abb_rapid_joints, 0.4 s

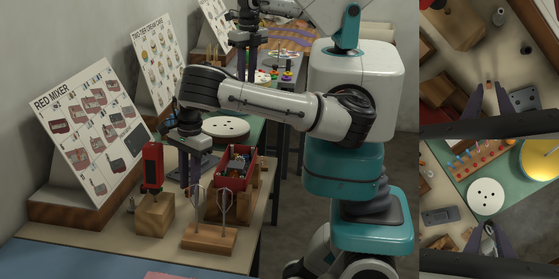R joints 134 71 -110 118 -68 103 -93, 351 -328 1048, 0 0 -100, -65 -76 0, 30. L joints 106 19 -119 99 103 -65 132, 438 65 851, 0 -1 -100, 85 -52 1, 31. Torso joints 332. Base. Camera 114 1247 1549, 20 -89 -41, -97 -23 1
T_ROB_R: MoveAbsJ [134.1,71.1,-110.4,118.4,-67.8,102.6,-92.6], vmax, fine, tool0;
T_ROB_R: g_MoveTo 29.7;
T_ROB_L: MoveAbsJ [106.1,18.6,-118.6,98.7,102.8,-65.0,131.9], vmax, fine, tool0;
T_ROB_L: g_MoveTo 30.6;
Set_torso [332.5];
Set_base [0.0,0.0,0.0];

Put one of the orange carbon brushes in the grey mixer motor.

T_ROB_L: g_MoveTo 0.0;
